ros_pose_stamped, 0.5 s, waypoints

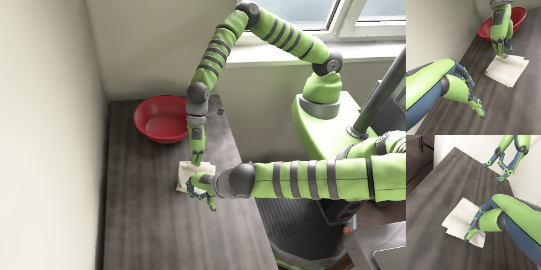R 642 33 858, -2 -8 -100, 21 97 -8, 5, tips 17 27 146, 15 61 144, 6 33 82. L 665 247 923, 0 0 -100, -71 70 0, 37, tips 16 -4 146, 15 -79 144, 7 -33 82. Camera 802 678 1703, -18 -66 -73, -98 18 7
right_pose: {position: {x: 0.6425, y: 0.0335, z: 0.8578}, orientation: {x: -0.106, y: -0.994, z: 0.041, w: 0.004}}
right_gripper: {position: 0.0052}
right_thumb: {thumb_x: 0.0173, thumb_y: 0.0270, thumb_z: 0.1464}
right_index: {index_x: 0.0151, index_y: 0.0609, index_z: 0.1437}
right_middle: {middle_x: 0.0061, middle_y: 0.0335, middle_z: 0.0822}
left_pose: {position: {x: 0.6650, y: 0.2470, z: 0.9230}, orientation: {x: 0.387, y: -0.922, z: -0.001, w: 0.000}}
left_gripper: {position: 0.0370}
left_thumb: {thumb_x: 0.0161, thumb_y: -0.0039, thumb_z: 0.1459}
left_index: {index_x: 0.0150, index_y: -0.0788, index_z: 0.1441}
left_middle: {middle_x: 0.0066, middle_y: -0.0329, middle_z: 0.0820}

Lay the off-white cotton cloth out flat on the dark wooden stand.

right_pose: {position: {x: 0.6415, y: 0.0311, z: 0.8343}, orientation: {x: -0.123, y: -0.992, z: 0.042, w: 0.006}}
right_gripper: {position: 0.0046}
right_thumb: {thumb_x: 0.0153, thumb_y: 0.0210, thumb_z: 0.1454}
right_index: {index_x: 0.0146, index_y: 0.0603, index_z: 0.1439}
right_middle: {middle_x: 0.0063, middle_y: 0.0340, middle_z: 0.0819}
left_pose: {position: {x: 0.6650, y: 0.2468, z: 0.9229}, orientation: {x: 0.387, y: -0.922, z: -0.001, w: 0.001}}
left_gripper: {position: 0.0377}
left_thumb: {thumb_x: 0.0155, thumb_y: -0.0030, thumb_z: 0.1449}
left_index: {index_x: 0.0150, index_y: -0.0789, index_z: 0.1441}
left_middle: {middle_x: 0.0069, middle_y: -0.0331, middle_z: 0.0814}
